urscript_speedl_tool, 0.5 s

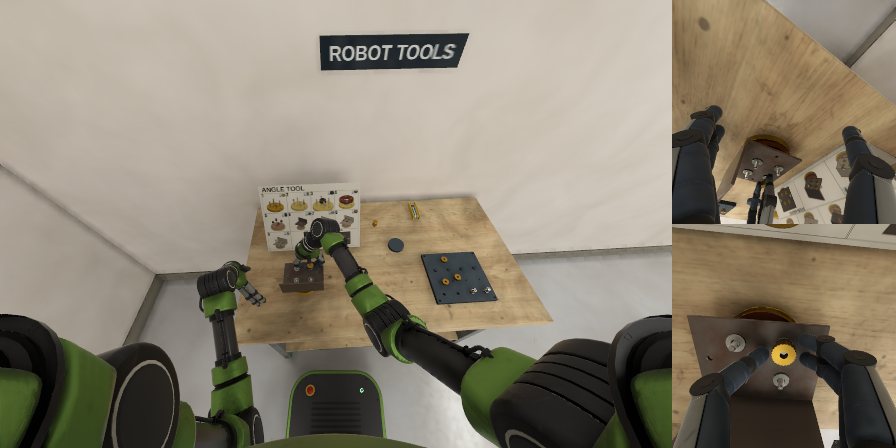R -103 814 428, 1 100 1, 97 -1 23, 32, tips 0 -25 145, 12 24 147, -12 24 147. L -305 790 338, 22 97 13, -50 0 86, 126, tips 0 75 145, 12 -74 147, -12 -74 147. Base. Head 0 52. Camera 887, 0 79 62, 100 0 0

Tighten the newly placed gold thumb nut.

speedl(in_tool([-0.002, -0.001, -0.002, 0.00, -0.02, -1.34]), a=5) # right
rq_move(190) # right
set_thumb([0.000, 0.000, 0.000]) # right
set_index([0.000, 0.000, 0.000]) # right
set_middle([0.000, 0.000, 0.000]) # right
speedl(in_tool([0.000, 0.000, 0.000, 0.00, 0.00, 0.00]), a=5) # left
rq_move(0) # left
set_thumb([0.000, 0.000, 0.000]) # left
set_index([0.000, 0.000, 0.000]) # left
set_middle([0.000, 0.000, 0.000]) # left
set_base([0.000, 0.000, 0.000])
set_head([0.00, 0.00])
